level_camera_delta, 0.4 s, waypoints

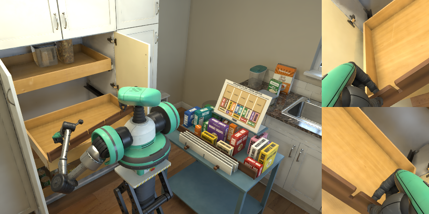R -256 1077 1778, 0 100 0, -82 0 57, 0, tips 15 39 124, 16 55 125, 6 45 63, -10 43 56, -22 42 51. L -580 1077 1323, -2 100 0, 82 1 -57, 0, tips 15 -39 123, 16 -55 125, 6 -45 63, -10 -42 56, -22 -42 51. Base. Camera 2153, 2 50 86, 100 -4 0

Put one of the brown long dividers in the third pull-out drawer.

R470499579502504505500t507538478i509463475m500500500r500500500l501499500 L456499589503503504500t506462478i508536477m500500500r500500500l501500500 B500500500
